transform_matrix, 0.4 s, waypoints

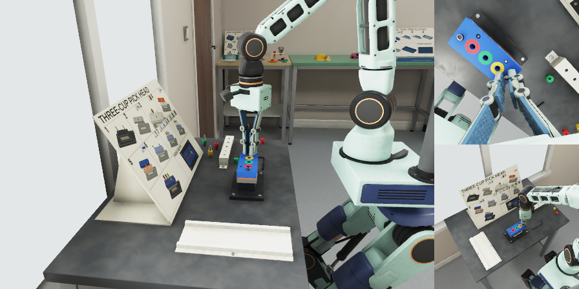R 375 59 950, 0 0 -100, 82 -58 0, 9. Camera 389 923 1314, 9 -92 -38, -100 -8 -2
matrix: 0.575 0.818 -0.002 0.375 0.818 -0.575 0.001 0.059 -0.001 -0.002 -1.000 0.950; gripper: 0.009

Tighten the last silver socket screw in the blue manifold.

matrix: 0.580 0.815 -0.002 0.375 0.815 -0.580 0.002 0.059 0.000 -0.003 -1.000 0.951; gripper: 0.023
